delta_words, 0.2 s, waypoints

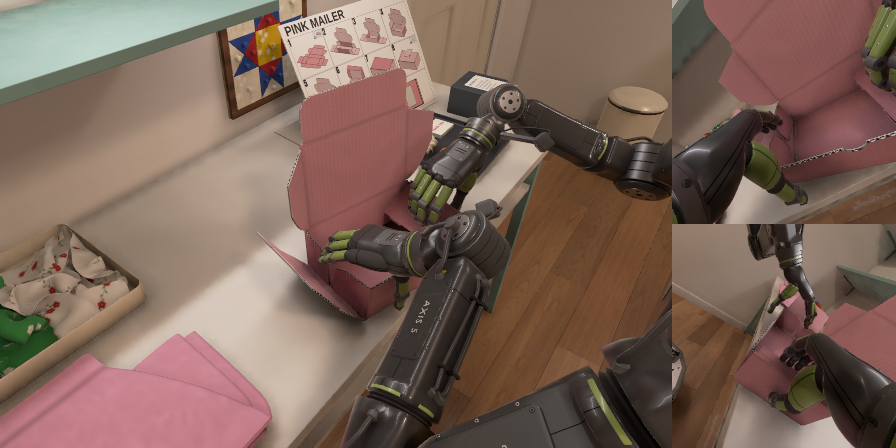R 187 541 666, -20 96 -19, -70 -28 -66, 51, tips 15 14 125, 21 80 125, 4 80 125, -12 79 122, -28 82 109. L 49 533 516, -20 97 16, 75 26 -61, 96, tips 15 14 122, 21 -108 122, 4 -109 123, -13 -110 120, -28 -107 101. Base. Camera 596, 0 64 77, 100 0 0

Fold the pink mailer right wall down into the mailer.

R down 4 tipaway 2 tipright 2 close 11t501508499i500496500m500498499r500495500l500495500 L left 1 down 1 ccw 1t500501500i500500500m500500500r500500500l500500500 B500500500
